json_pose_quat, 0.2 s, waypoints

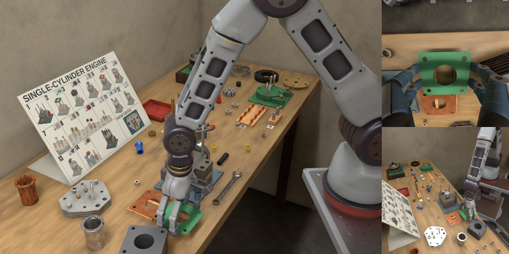R 741 -1 32, 1 1 -100, 55 84 1, 93, tips 18 -55 147, 18 54 146, -18 53 147, -18 -55 147. Base. Camera 752 756 761, -4 -85 -52, -100 5 0
{"arm": {"position": [0.741, -0.001, 0.032], "rotation": [0.004, 0.285, 0.959, 0.004], "gripper": 0.093, "thumb": [0.018, -0.055, 0.147], "index": [0.018, 0.054, 0.146], "middle": [-0.018, 0.053, 0.147], "ring": [-0.018, -0.055, 0.147]}, "base": [0.000, 0.000, 0.000]}

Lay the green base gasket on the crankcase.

{"arm": {"position": [0.741, -0.001, 0.073], "gripper": 0.077, "thumb": [0.018, -0.053, 0.147], "index": [0.018, 0.049, 0.147], "middle": [-0.018, 0.048, 0.147], "ring": [-0.018, -0.049, 0.147]}}
